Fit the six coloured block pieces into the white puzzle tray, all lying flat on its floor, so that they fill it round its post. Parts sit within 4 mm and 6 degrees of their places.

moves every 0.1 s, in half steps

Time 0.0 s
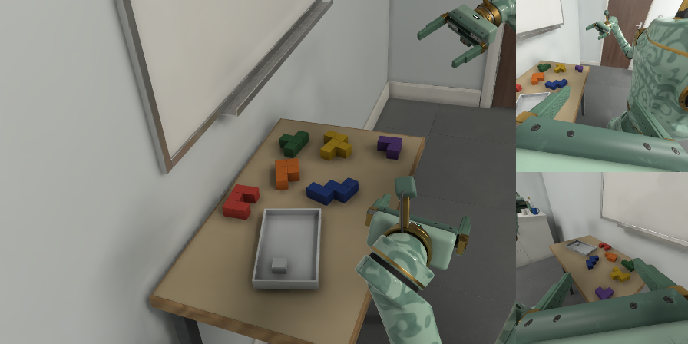C537 R586647553413528459452474584110e678680546 L548645414540533585589509455110e549691344

hold
B501497500
B504488500
B508476500
R502502506 L502498506 B511465500
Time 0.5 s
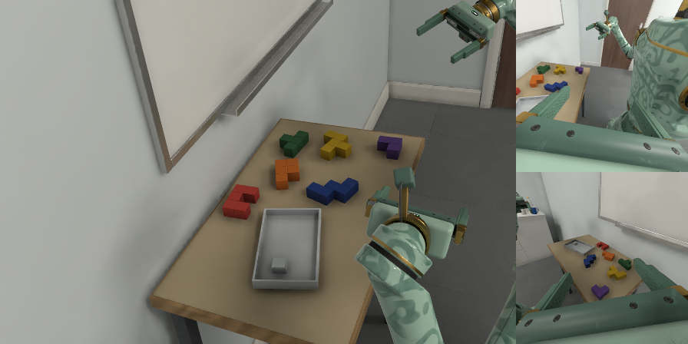C537 R587647560413529459452474584110e679680551 L549645421540533585589509455110e550691349

B514456501
B517448501
B519443501
B519441501
B519441500
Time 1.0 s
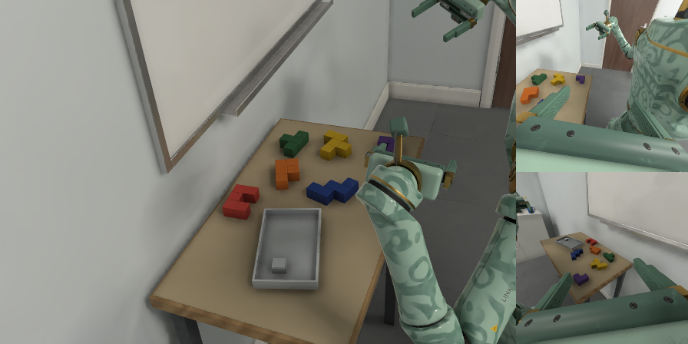C537 R591647592413528459452474584110e682680581 L553645452540533586589509455110e554691379

B518444500
B516449501
L501500497 B514456501
B511466500
B508477500
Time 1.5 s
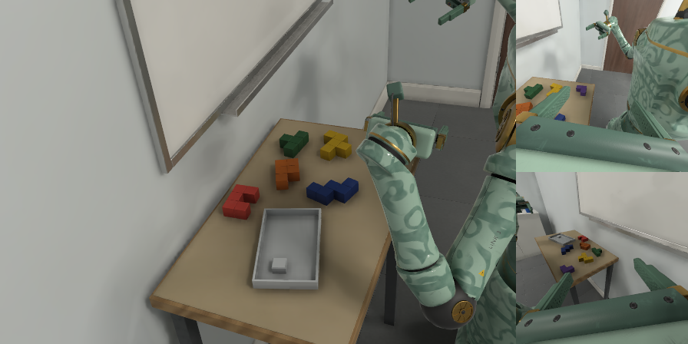C537 R595647617414528459452474584110e686680608 L557645477540533586589509455110e558691405

B504489500
hold
hold
hold
hold
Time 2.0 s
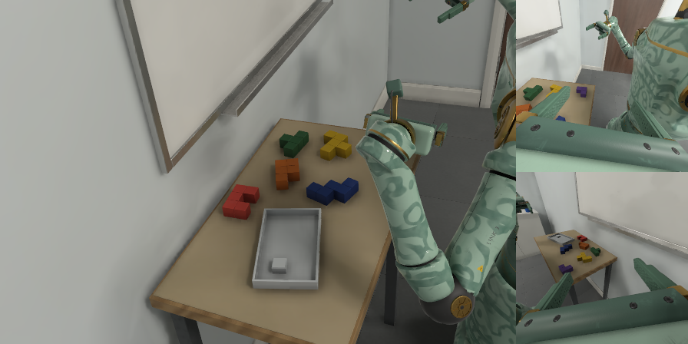C537 R595647618414528459452474584110e686680611 L557645478540533586589509456110e558691408

hold
hold
hold
L501496502502500499500
L502492506504502495500
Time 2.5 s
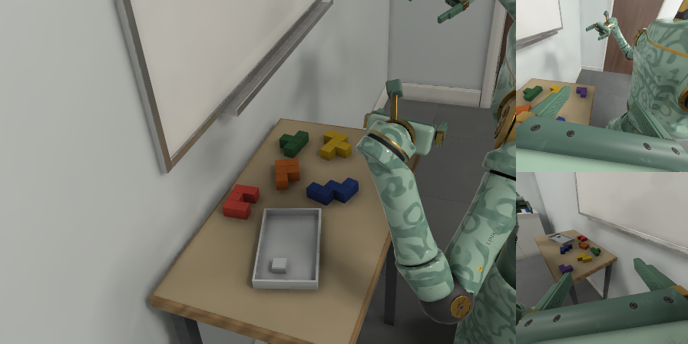C537 R595647618414528459452474584110e686680611 L557645479540532586589508455110e558691409

L503488512507506493500e496500505
L506482516511508491500e495498503
L506474520513508487500e494502509
L506466523516508480500e491502516
L504460528519512475500e491504518
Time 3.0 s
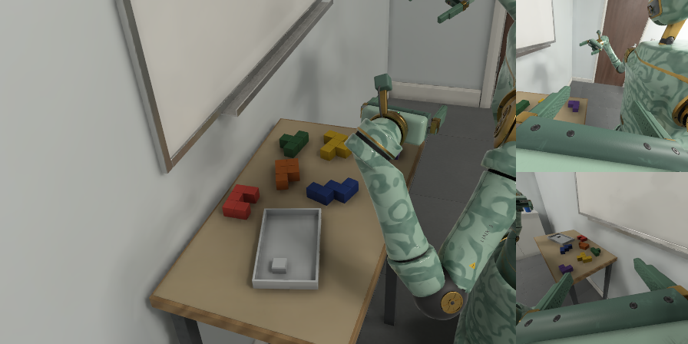C537 R595647618413528459452474584110e686680611 L558638484550516585586502449110e556691411

L504452531521514469500e488504522
L502444532521514462500e488504525
L498438533522516457500e486506526
L493434536522518450500e486506529
L482430538519518442500e485504532
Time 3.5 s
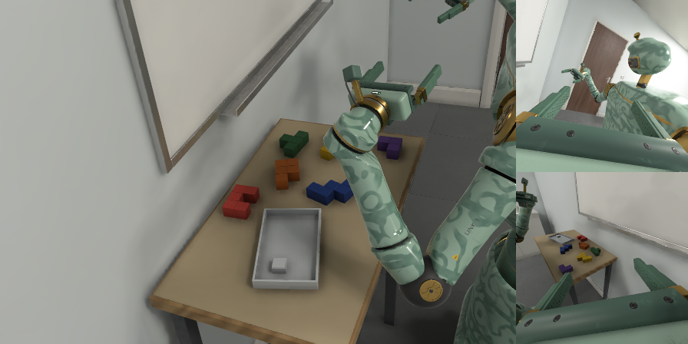C537 R595647618414529459452474584110e686680611 L557622494562477575573480434110e552692418

L473428542515520432500e486504533
L460432548511520426500e486502536
L445440558506522419500e484502537
L432454572498524415500e484500537
L425472589489524408500e483498540
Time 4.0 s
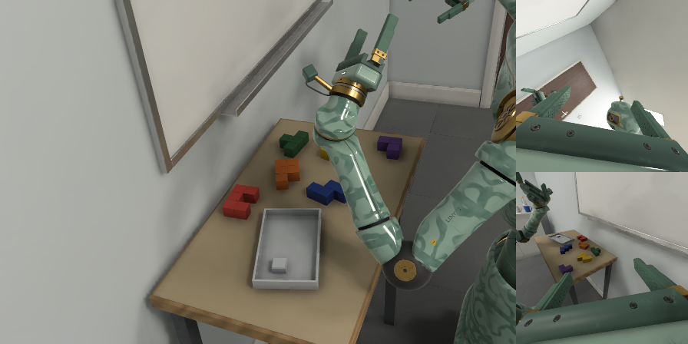C537 R595647618413529459452474584110e686680611 L543606510543434562527444422110e546691428

L420494604481522407500e485496539
L413516615473522402500e482492538
L410532618468522401500e479486538
L408542614465522401500e477480537
L411550608465520401500
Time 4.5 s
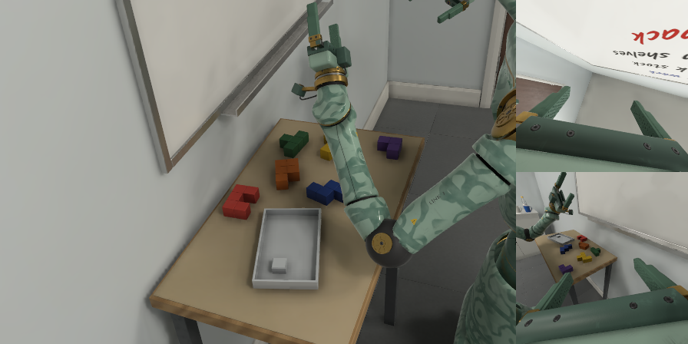C537 R595647618413529459452474584110e686680611 L519613541495436576450435442110e540688440

L420560599465516401500
L431574592463514402500
L445588587460510404500
L463598575458506408500
L481606561456502412500
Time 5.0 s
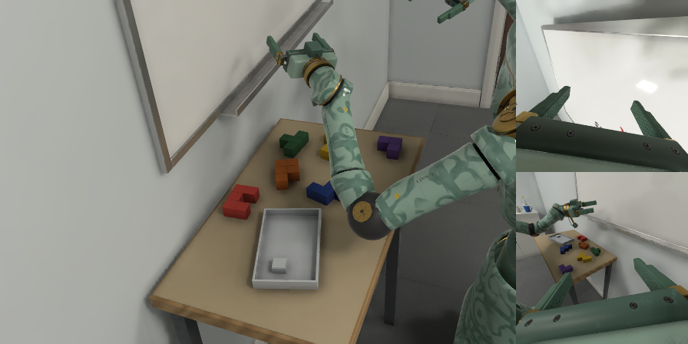C537 R595647618413529459452474584110e686680611 L504636565466486593407487464110e533678449

L494610545454496420500e478460532
L504610531451492427500e477454530
L512604514452488436500e480454528
L518594498452486446500e483456526
L519584482451482451500e486456526
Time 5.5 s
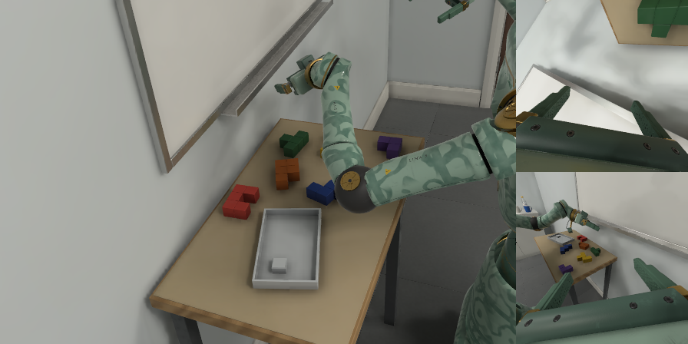C537 R595647618413528459452474584110e686680611 L506665569467548581417526451110e528668457

L518572473453480459500e488458525
L517560467456482467500e490460521
L515550461458482473500
L513536458462482479500
L509526460466484484500
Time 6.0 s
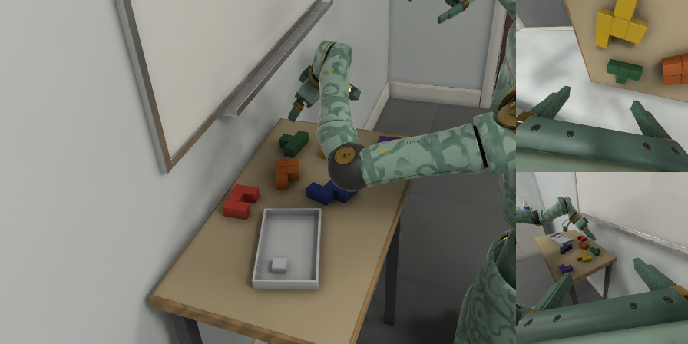C537 R595647618414528459452474584110e686680611 L510679559472582551435523428110e526658462

L506520462468486488500
L506514465473486492500
L504508471478488496500e499482513
L502504477482492495500e501488512
L501502483486494497500e500490507
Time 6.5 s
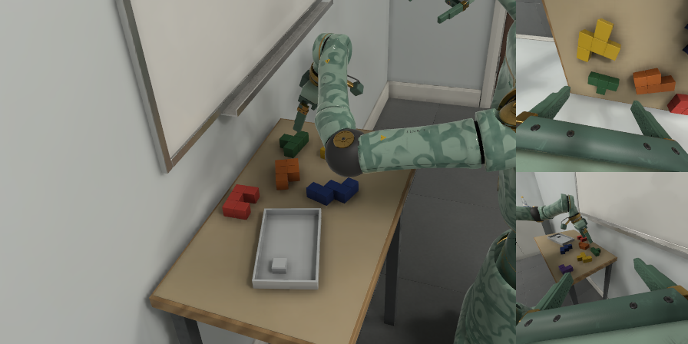C537 R595647618413528459452474584110e686680611 L511682551473592529444510418110e525652466

L501500487490496499500
L502500492
hold
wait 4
L501498502
hold
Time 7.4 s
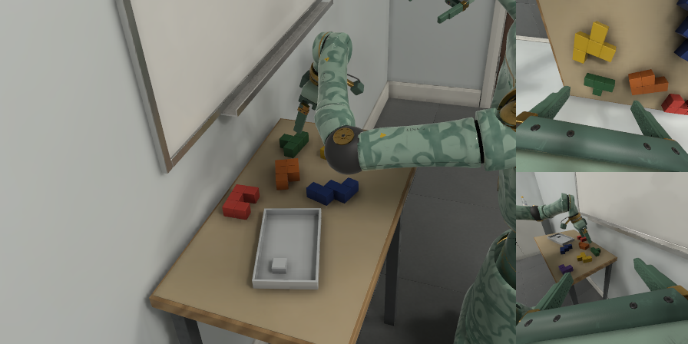C537 R595647618414528459452474584110e686680611 L511682550473593526445507417110e525651466

L502498499
hold
hold
L496508505
L489520512497498499500
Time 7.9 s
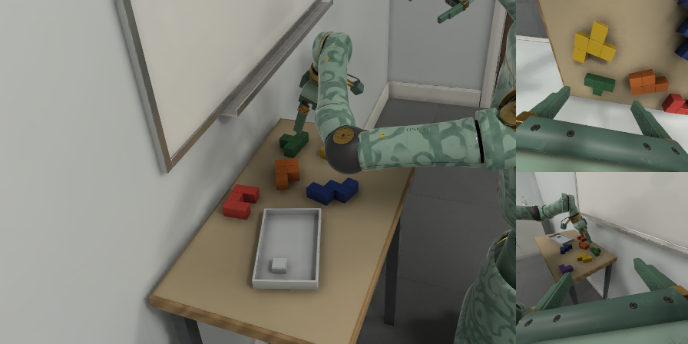C537 R595647618414528459452474584110e686680611 L511683551473593526445507417110e525651467

L484532516
L480540521494500499500
L477542523493500500500
L476542526493498500500
L478544522493498500500
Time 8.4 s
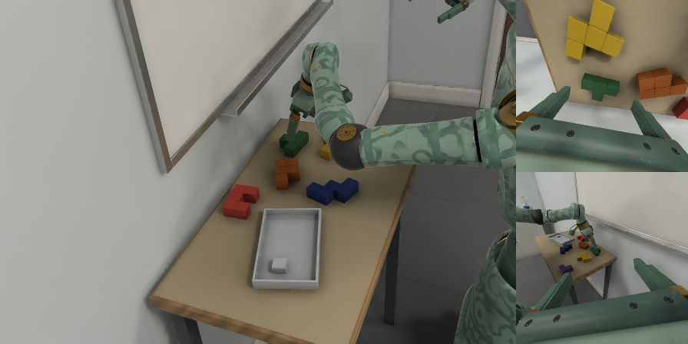C537 R595647618413529459452474584110e686680611 L505693557474595520447503416110e528654475

L480546521494500499500
L486546514496500501500
L491542508
L497534502
L500522500
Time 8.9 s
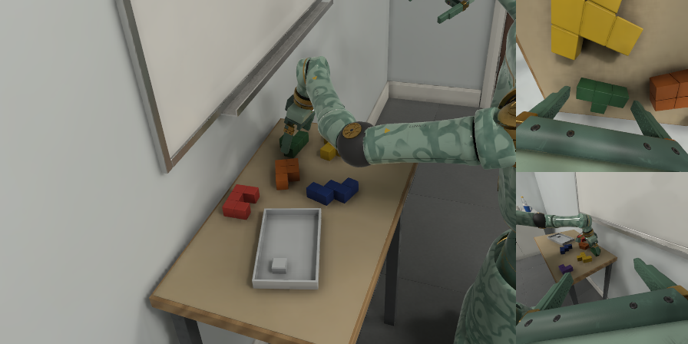C537 R595647618414529459452474584110e686680611 L501705560474595516447500415110e532658481

L502510499
hold
hold
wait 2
L500498500500500500460
L500498500500500500460
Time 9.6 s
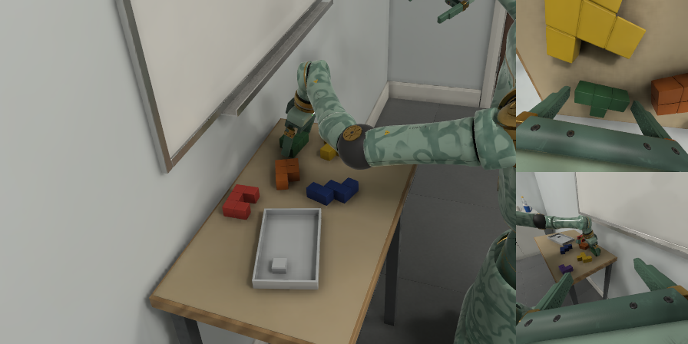C537 R595647618414528459452474584110e686680611 L501707560474595516447500415098e532659481

L500498500500500500460
L502500499500500500490
L502490499500500500490
L502476499500500500490
L499456496500502500500
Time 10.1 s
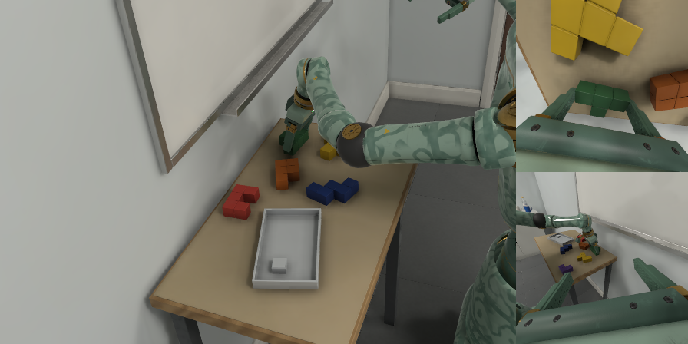C537 R595647618414528459452474584110e686680611 L501703560474595516447500415088e532658481

L501436487500504500500
L500436471500512500500
L499456452500526500500
L498474446499536498500
L498488451499538498500
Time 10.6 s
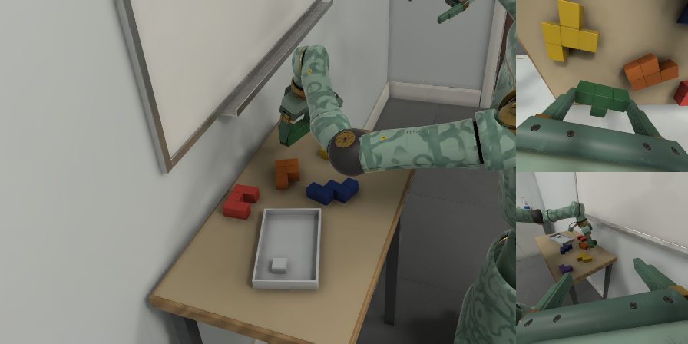C537 R595647618414528459452474584110e686680611 L501691550478595522430500429088e527655470

L500492457500538500500
L501496458500538500500
L499496460500538500500
L499496460500538500500
L499496460500538500500
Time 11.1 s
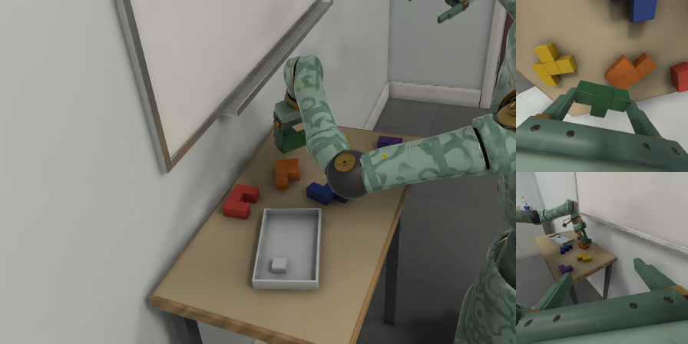C537 R595647618414528459452474584110e686680611 L501690539487595528409500459088e524658457

L499496460500538500500
L499496460500538500500
L498498461500536500500
L498498461498536501500
L498498461498538501500
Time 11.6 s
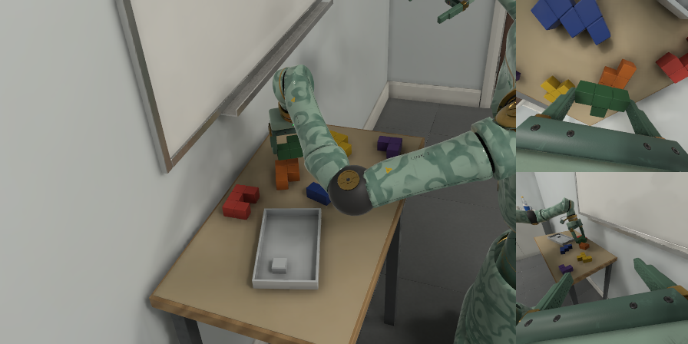C537 R595647618414528459452474584110e686680611 L500690528498595531400499494088e524659447

L497498459499538498500
L495498460499538498500
L495498460500536500500
L495498460500536500500
L495498460500538500500
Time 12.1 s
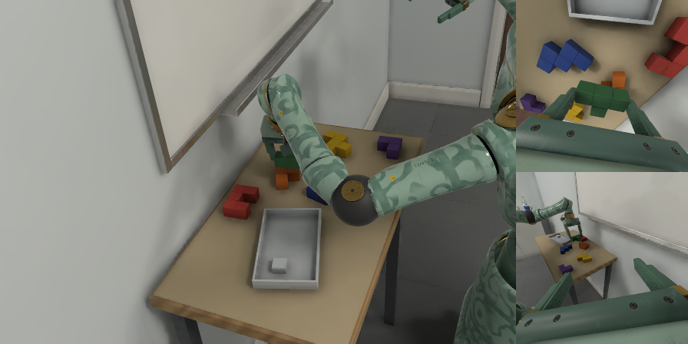C537 R595647618414528459452474584110e686680611 L499690517509595529405500530088e525659440

L493498461500538500500
L492498462500536500500
L491498461500536500500
L493500461500538500500
L492500462498538501500
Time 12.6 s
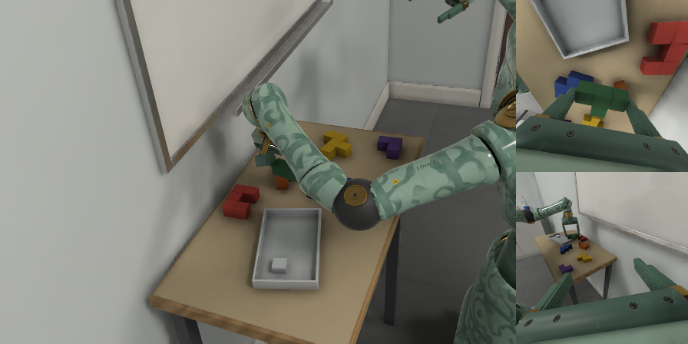C537 R595647618414528459452474584110e686680611 L497690506519595524422500562088e525659436

L491500461498538501500
L489500462500536500500
L489500462501536502500
L487500463501538502500e500500500
L487500463500538500500
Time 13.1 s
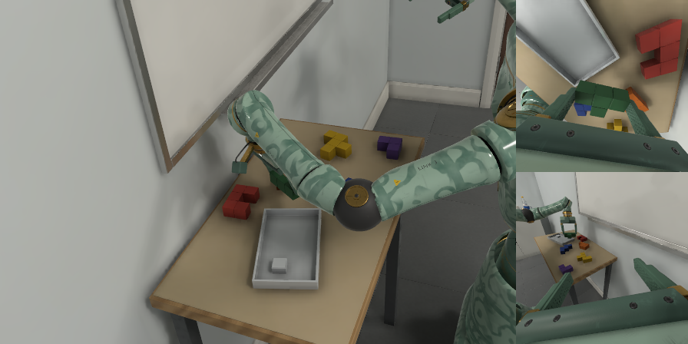C537 R595647618414528459452474584110e686680611 L493690496526595516449500586088e525658434

L487500463500538500500
L486500464498536501500e496476493
L486502464498538501500e494468492
L484500462500538500500e494470492
L484502462500536500500e497474492
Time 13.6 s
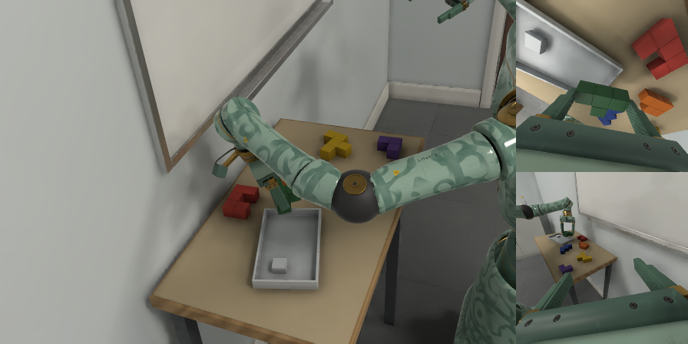C537 R595647618413528459452474584110e686680611 L489691486530595505483500598088e524652433

L484504462501536502500e497478492
L485504460501534502500e499484491
L484510458498528501500e502494492
L483516456498522501500e502502492
L484520462500514500500e502504489
